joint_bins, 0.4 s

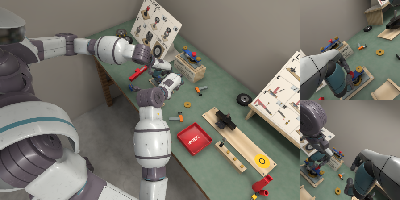R joints 35 32 -37 131 5 -72 39, 619 -52 1051, 44 11 -89, 86 24 46, 15, tips 24 33 133, 25 84 135, 9 54 93. L joints 55 42 -57 111 30 -74 51, 677 122 925, 1 -1 -100, -99 12 -1, 0, tips 24 -44 131, 27 -72 132, 9 -54 91. Torso joints 545. Base. Camera 152 -546 1855, 33 50 -80, 84 -55 0

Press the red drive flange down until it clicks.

128 128 128 129 128 128 128 32 128 128 128 128 128 128 128 128 128 128 128 128 129 128 127 128 1 129 124 127 129 131 127 128 128 124 128 128 128 128
